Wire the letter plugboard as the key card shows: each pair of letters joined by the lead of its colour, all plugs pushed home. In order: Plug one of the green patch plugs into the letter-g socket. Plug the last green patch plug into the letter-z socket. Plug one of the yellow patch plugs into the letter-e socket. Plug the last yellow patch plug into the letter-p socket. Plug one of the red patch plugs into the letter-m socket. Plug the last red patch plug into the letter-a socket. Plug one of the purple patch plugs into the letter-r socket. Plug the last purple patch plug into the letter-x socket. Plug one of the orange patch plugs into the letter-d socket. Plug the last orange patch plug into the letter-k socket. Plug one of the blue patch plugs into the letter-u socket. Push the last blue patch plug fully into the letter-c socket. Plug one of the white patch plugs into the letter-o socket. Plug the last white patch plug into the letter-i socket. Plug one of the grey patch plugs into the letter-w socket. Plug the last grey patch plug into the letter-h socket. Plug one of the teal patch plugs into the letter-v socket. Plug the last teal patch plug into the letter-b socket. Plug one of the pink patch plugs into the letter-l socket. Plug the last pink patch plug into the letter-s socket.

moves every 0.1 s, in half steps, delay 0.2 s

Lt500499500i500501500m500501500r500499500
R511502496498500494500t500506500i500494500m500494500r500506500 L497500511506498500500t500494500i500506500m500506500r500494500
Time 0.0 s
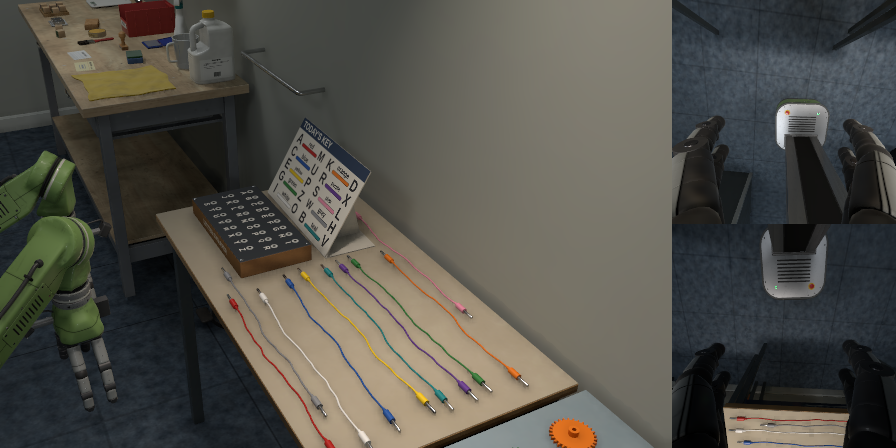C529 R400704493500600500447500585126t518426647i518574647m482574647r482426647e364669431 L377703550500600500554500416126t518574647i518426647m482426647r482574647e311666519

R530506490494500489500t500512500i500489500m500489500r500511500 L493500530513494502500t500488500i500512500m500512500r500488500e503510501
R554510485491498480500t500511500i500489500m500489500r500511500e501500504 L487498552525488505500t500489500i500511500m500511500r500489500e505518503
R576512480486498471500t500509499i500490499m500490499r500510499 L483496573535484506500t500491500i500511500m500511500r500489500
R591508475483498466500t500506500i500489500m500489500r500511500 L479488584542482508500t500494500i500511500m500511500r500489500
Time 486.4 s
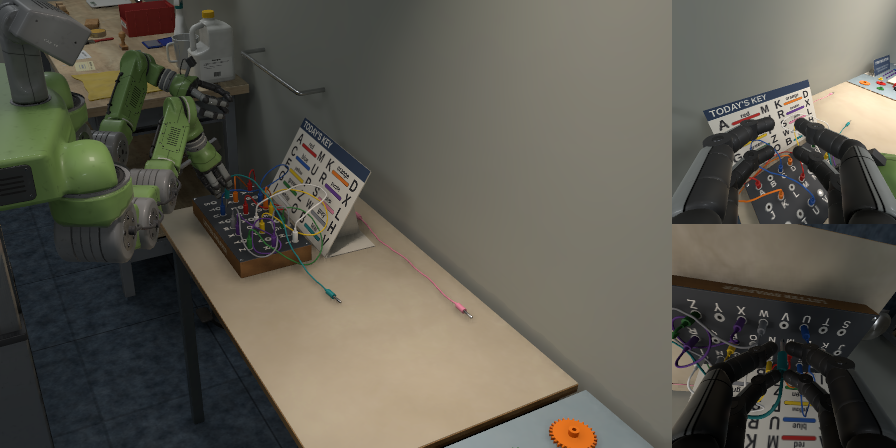C529 R427720698530593523439500580009t519486647i518511646m482506647r482489647e404677608 L428675730591539485484500401021t518519647i518482647m482482646r482519647e363681669

hold
hold
R497514497501500497500
R495530497505500494500
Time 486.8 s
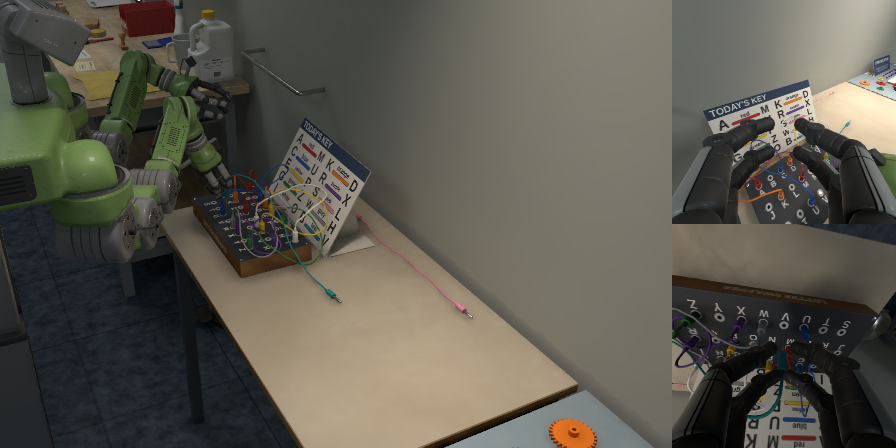C529 R427720698530593523439500580013t519486647i518515647m482506647r482489647e404677608 L428675730591539485484500401021t518519647i518482647m482482646r482519647e363681669

R494536495506498492500
R494530495506498494500
R497526497505500496500
R499522496
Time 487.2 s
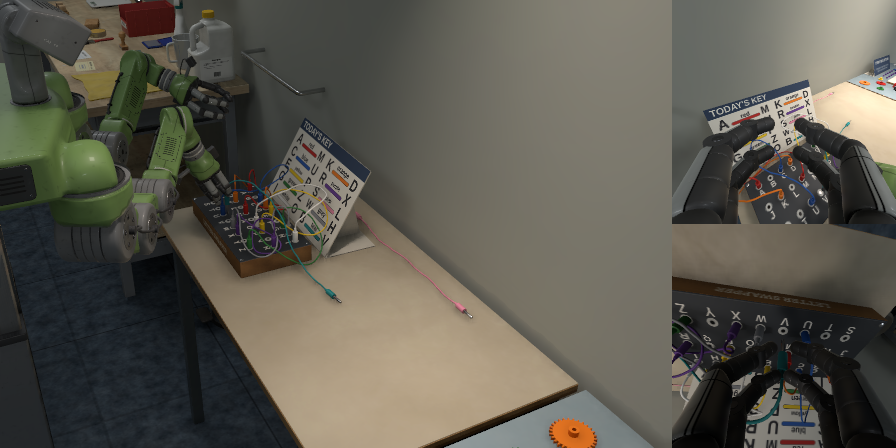C529 R426728699534590526439500579013t519486647i518515647m482506647r482489647e403684606 L428675730591539485484500401021t518519647i518482647m482482646r482519647e363681669

R499520496
R499514496
R499512496
R499510496
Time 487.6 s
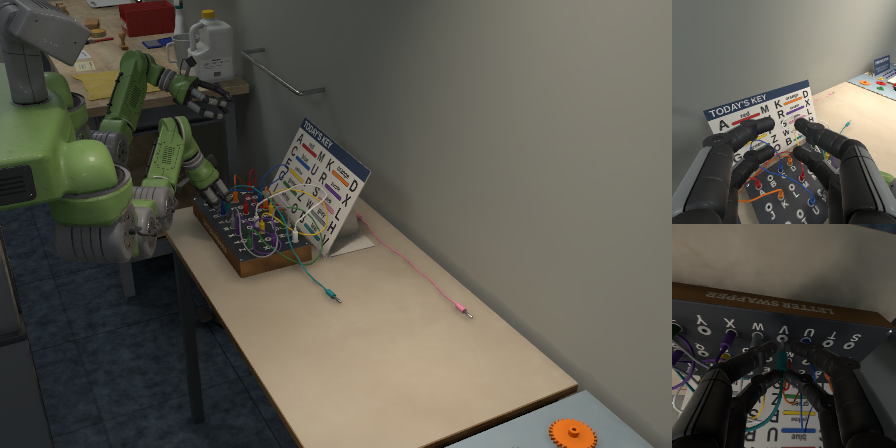C529 R426732699534590527439500579013t519486647i518515647m482506647r482489647e402686605 L428675730591539485484500401021t518519647i518482647m482482646r482519647e363681669

R499506496
hold
hold
hold
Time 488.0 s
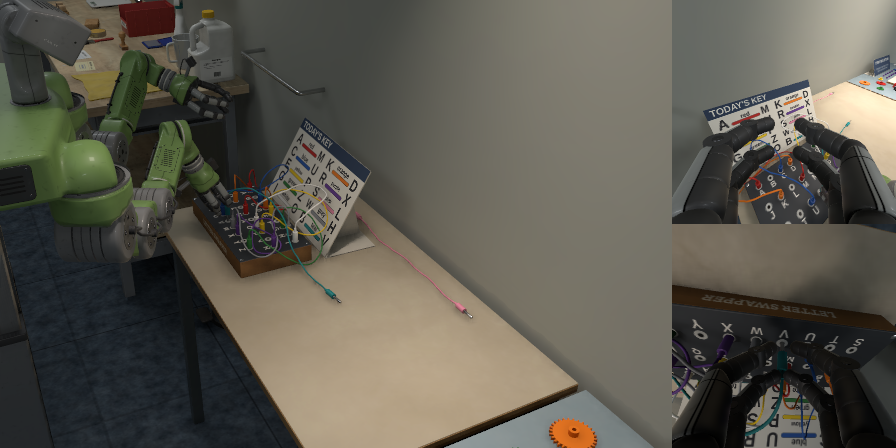C529 R426733699534590527439500579013t519486647i518515647m482506647r482489647e402687605 L428675730591539485484500401021t518519647i518482647m482482646r482519647e363681669

R499510496
R499522496
R501530496
R503532497
R503536497
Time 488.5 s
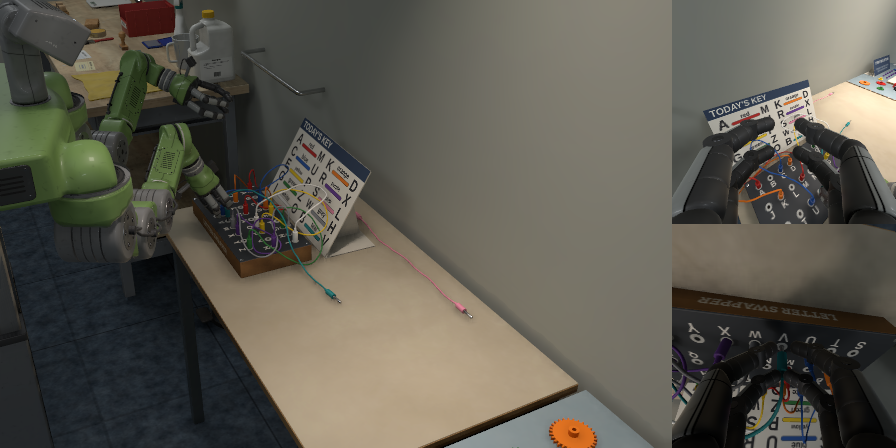C529 R426736699535590527439500579013t519486647i518515647m482506647r482489647e402688605 L428674730591539485484500401021t518519647i518482647m482482646r482519647e363681669

R503542497
R503536497
R503528497m500491497
Rr500507499
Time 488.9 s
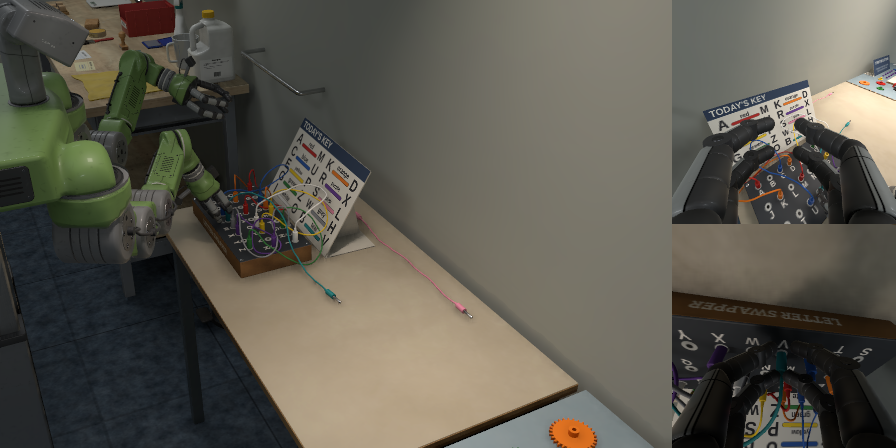C529 R426739699535589528439499579013t519486647i518515647m482505646r482488646e402688605 L428674730591539485484501401021t518519647i518482647m482482646r482519647e363681669

R503522495m500494498r500507498
R500508494
R499496492
R499494492
hold
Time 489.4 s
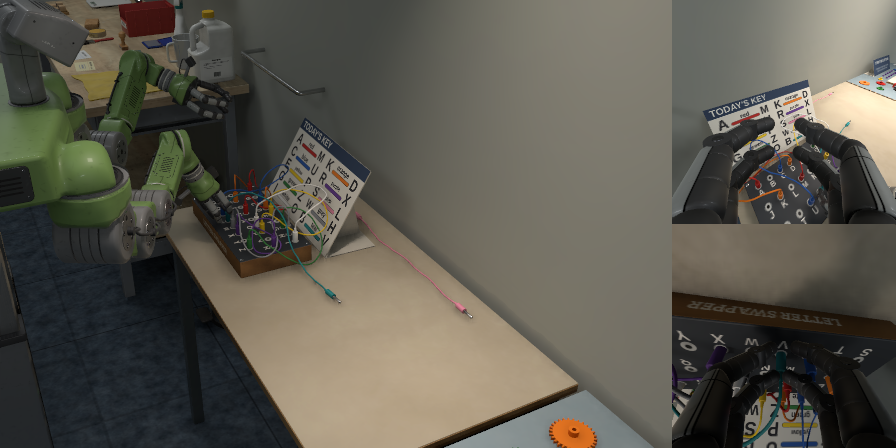C529 R426739699535589527439500579013t519486647i518515647m482505646r482487646e402688605 L428675730591539485484500401021t518519647i518482647m482482646r482519647e363681669

hold
hold
R499492496498502501500m500510500r500498500
R499486496t500496500i500504500m500516500r500493500
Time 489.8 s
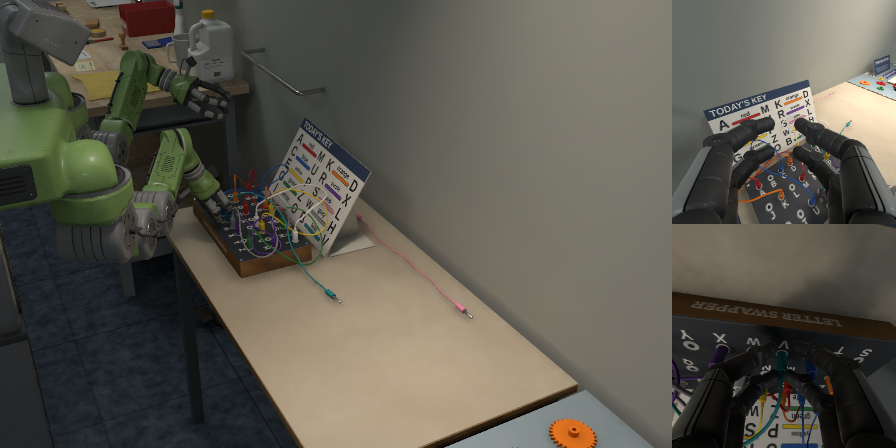C529 R426739699534590527439500579013t519486647i518515647m482506647r482487647e402689604 L428675730591539485484500401021t518519647i518482647m482482646r482519647e363681669

R498472492499506503500m500517500r500492500
R500462487497510505500m500507500r500495500 L501500496
R512444477493522511500m500501500r500499500 L514506483501502502500
R524434463490534516500m500497500 L528516470501506504500
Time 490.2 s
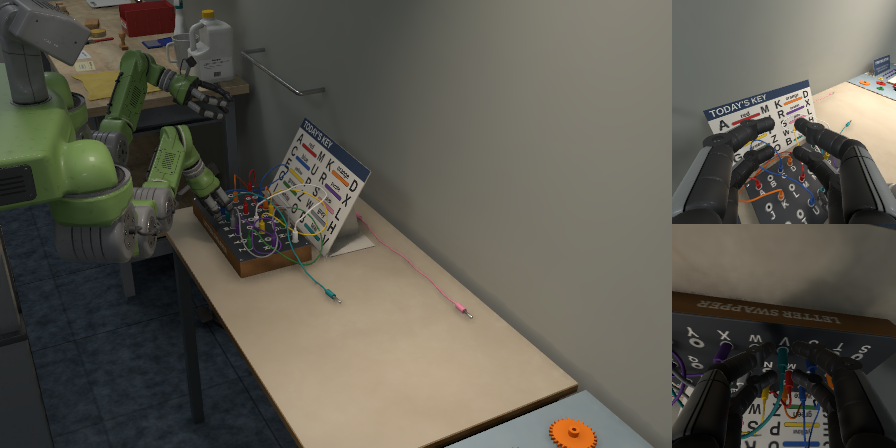C529 R426735698534591524442500581020t519482647i518518647m482521647r482481647e403685606 L428675731591539485484500401021t518519647i518482647m482482646r482519647e363681669

R541438451490544520500e533450511 L548526453502510508500
R553452441491550524500e546464506 L561530441502514512500
R564464436491552526500 L571532431503518516500
R569474432492552528500 L574530424505520517500
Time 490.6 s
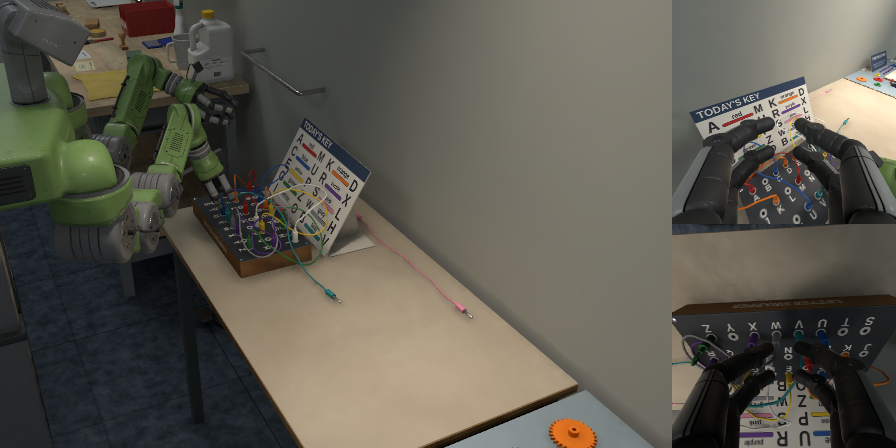C529 R433722688525596509470499595021t519482647i518519647m482519647r482481647e409677607 L437680722587544480477500403021t518519647i518482647m482482646r482519647e367683665

R574484428494550527500 L575532419506520519500
R578488427498550528500 L575528419506518519500
R579494425501550529500 L573528418508518518500
R582496421503550530500 L570532415508520518500
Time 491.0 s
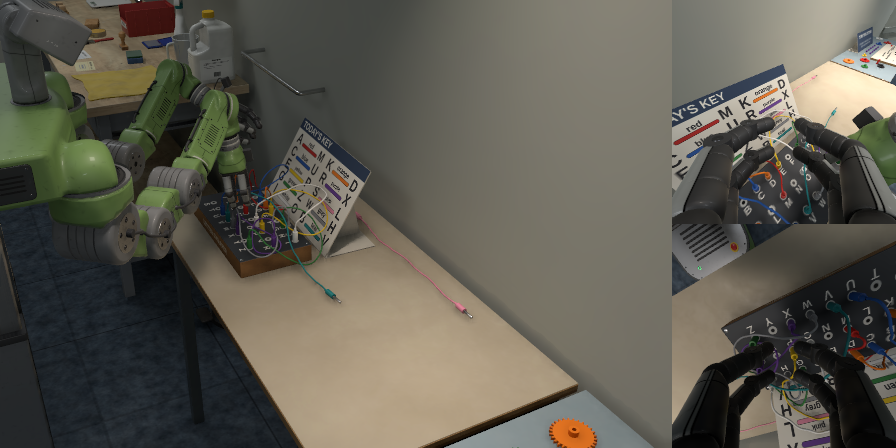C529 R446718676510600500502499600021t519482647i518519647m482518647r482481647e423675602 L452687707578555471465500406021t518519647i518482647m482482646r482519647e376684659

R585498418506548532500 L567534414507520515500
R587498416510546532500e570508436 L567534414506520511500
R587500416512544532500e566514431 L563538413505520509500
R585502416516542531500 L560540412504518505500
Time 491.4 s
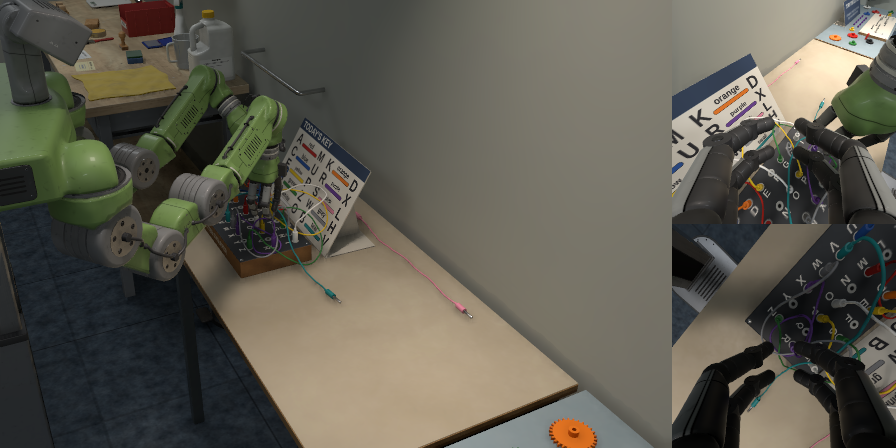C529 R464717660488599505537499593021t519482647i518519647m482518647r482481647e437676589 L467695689566565464452500412021t518519647i518482647m482482646r482519647e385685653

R582502415518538530500 L556544413503518501500e531528473
R580502414520536529500e532506461 L552548414500520500500e531532478
R579498412523534526500e545518423 L548554413497520497500e519518488
R579498412527532525500 L547556416496518495500
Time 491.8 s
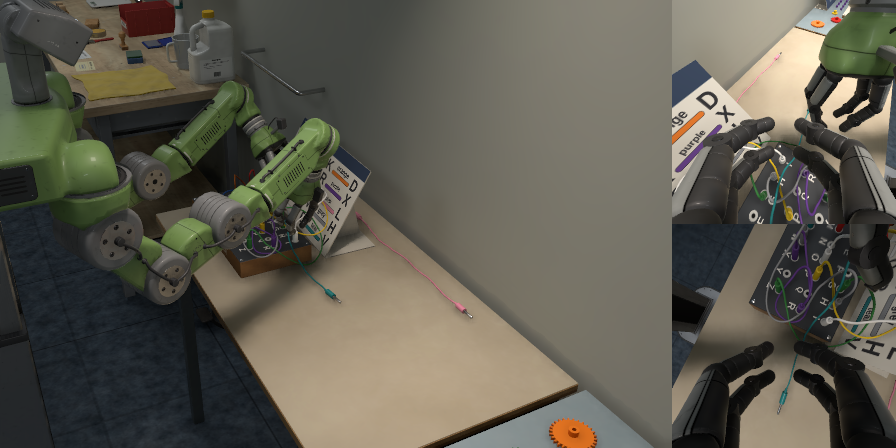C529 R482718643471593524563500577021t519482647i518519647m482518647r482481647e448679572 L480705670558569456440500420021t518519647i518482647m482482646r482519647e392691648

R576498409529532526500 L542564415493518492500
R574496409531530526500 L539568418490518488500
R572492410533526523500 L534574422488518487500
R570488411534524523500 L528578430488518487500
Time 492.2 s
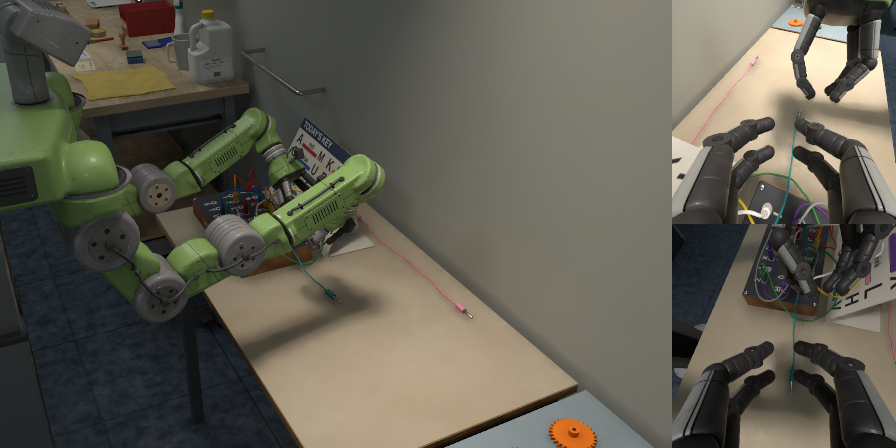C529 R498717625463578550580500560021t519482647i518519647m482518647r482481647e456683555 L490718652553565445429500430021t518519647i518482647m482482646r482519647e395696642

R568484409536526522500 L520578445486516488500
R562480411537526518500 L514568460488512489500
R552478419534524514500 L507554477494510494500
R540476433529520512500 L501536489497506497500
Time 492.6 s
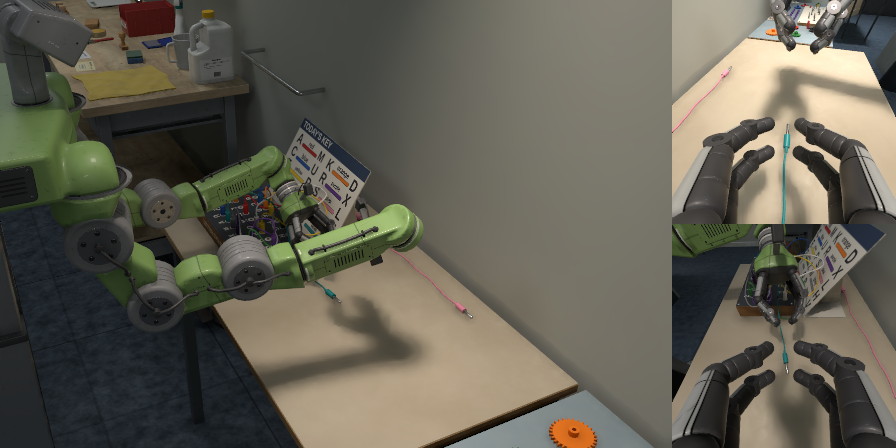C529 R514713606464555575590500543021t519482647i518519647m482518647r482481647e462685540 L496734638550555433420499440021t518519647i518482647m482482646r482519647e398704640

R529480451521516506500 L497518499
R518486469512512505500 L496506501499500498500
R507492487505506503500
R499496496 L496498501500500500500
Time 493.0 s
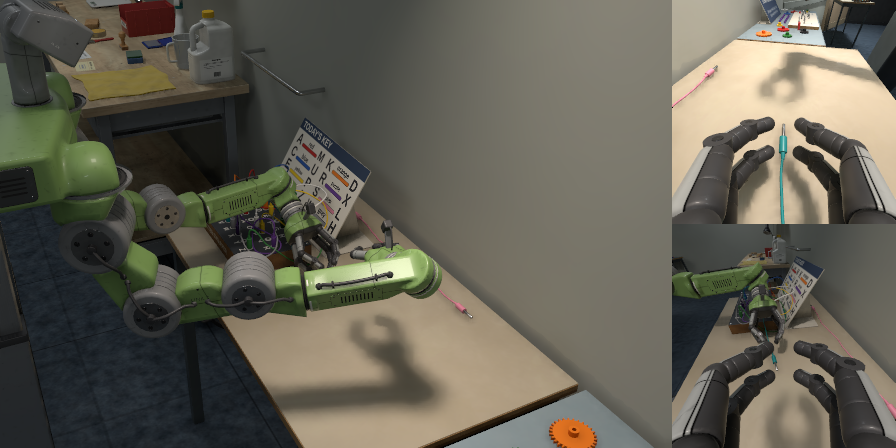C529 R523709593473537589596500530021t519482647i518519647m482518647r482481647e463686532 L497741635549552430418500443021t518519647i518482647m482482646r482519647e399705640

hold
Re500518500 L498498501e503512501
Le505512503
hold
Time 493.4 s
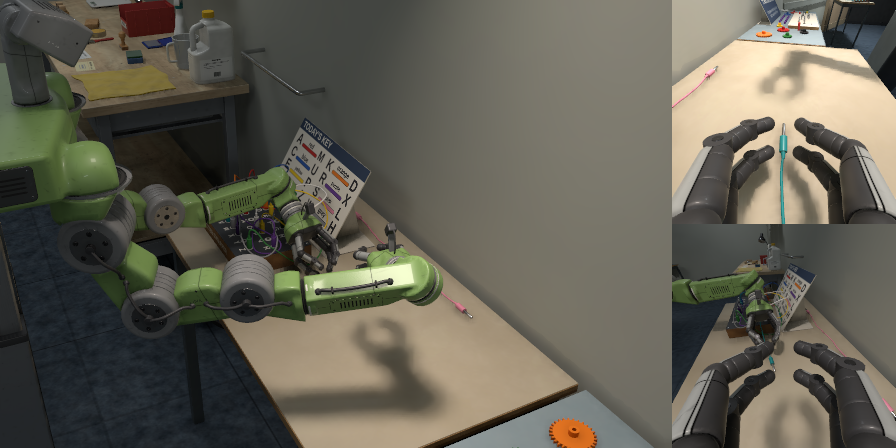C529 R524708592474536590596500528021t519482647i518519647m482518647r482481647e463687531 L497741636549552430418500443021t518519647i518482647m482482646r482519647e399706640

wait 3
R496498501 L496500501
R495500504 L497500503
R495500504
hold
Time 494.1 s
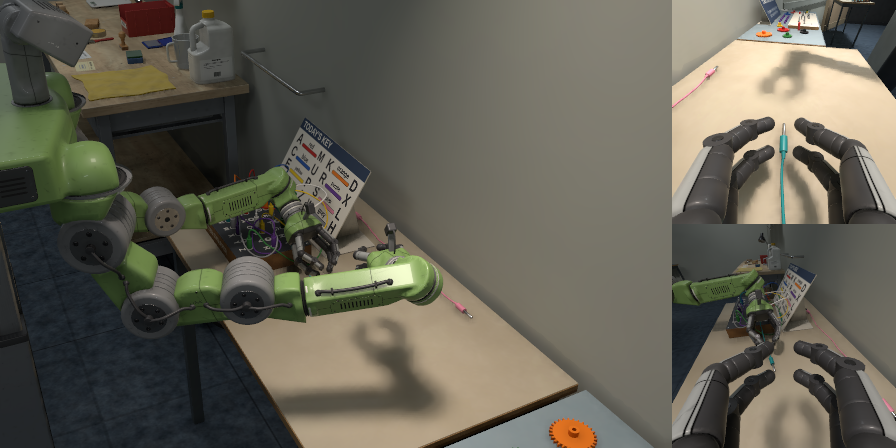C529 R523708593474536589596500528021t519482647i518519647m482518647r482481647e463688531 L497741636549552430418500443021t518519647i518482647m482482646r482519647e399707641

hold
L500512494
L503526489
L507536487
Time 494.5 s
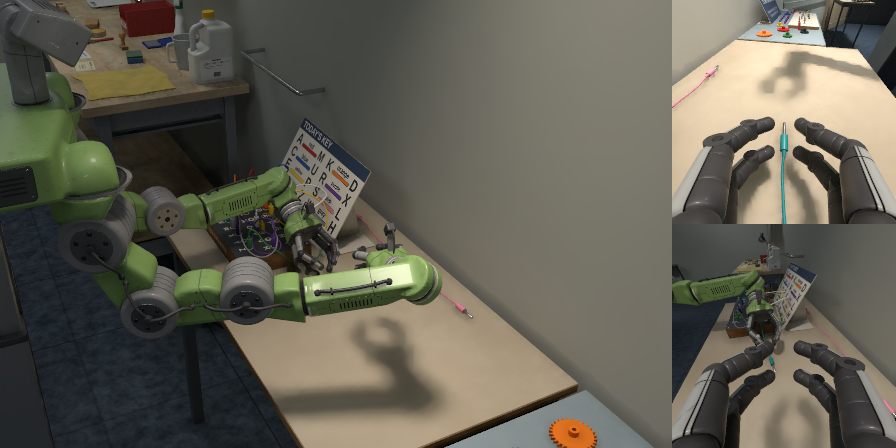C529 R523708593474536589596500528021t519482647i518519647m482518647r482481647e462688531 L497741636549552430418500443021t518519647i518482647m482482646r482519647e399707641

L507538489499498498500
L504532492
L500524494
L499516496
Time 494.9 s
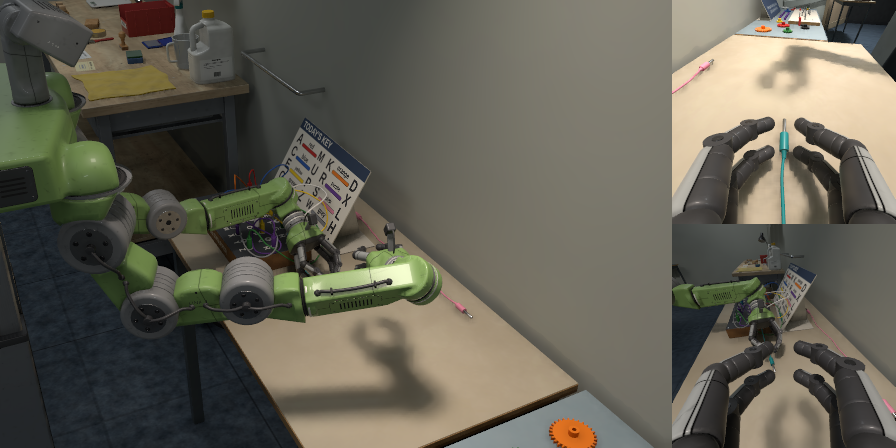C529 R523708593474536589596500528021t519482647i518519647m482518647r482481647e462688531 L499749633549551430418500443021t518519647i518482647m482482646r482519647e400709640

L497512499
hold
R498498501
hold
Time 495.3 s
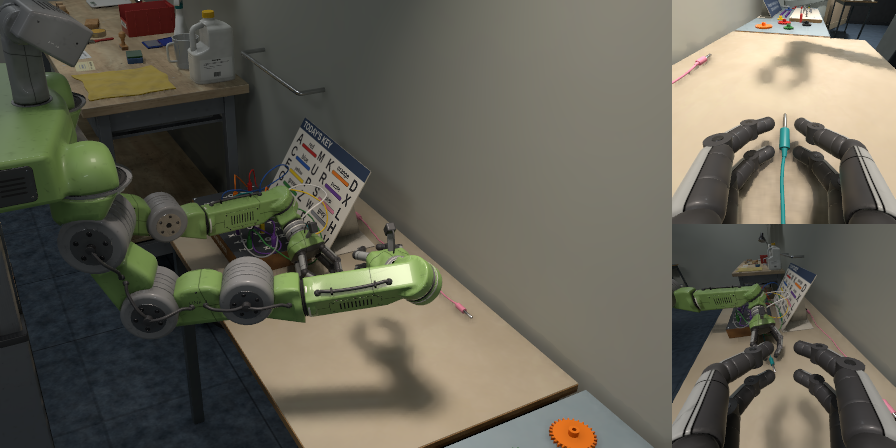C529 R523708593474536589596500528021t519482647i518519647m482518647r482481647e462688531 L499752633550551430418500442021t518519647i518482647m482482646r482519647e401710640

hold
Lt500497500i500503500m500502500r500497500
Lt500495500i500505500m500504500r500495500
Lt500495500i500505500m500505500
Lt500495500i500505500m500505500r500494500
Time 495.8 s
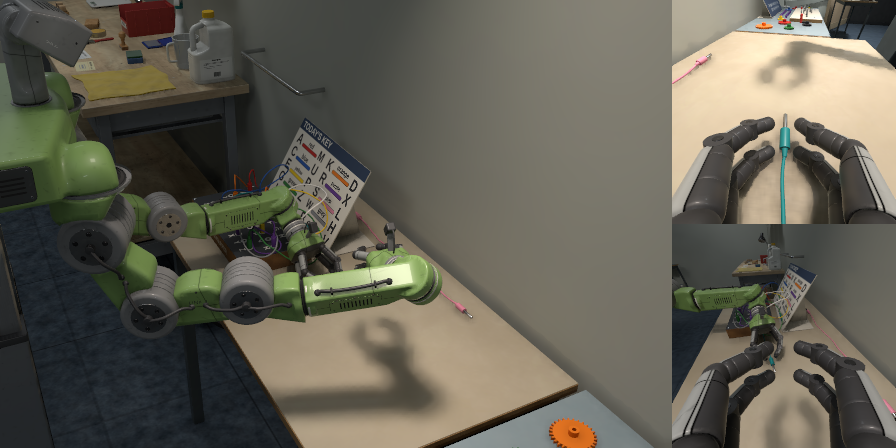C529 R523708593474536589596500528021t519482647i518519647m482518647r482481647e463688532 L499752633550551430418500442018t518517647i518483647m482482646r482519647e401710640

Lt500495500i500505500m500505500r500494499
Lt500495500i500505500m500505500r500493499
Lt500495500i500505500m500505500r500493499
Lt500495500i500505500m500505500
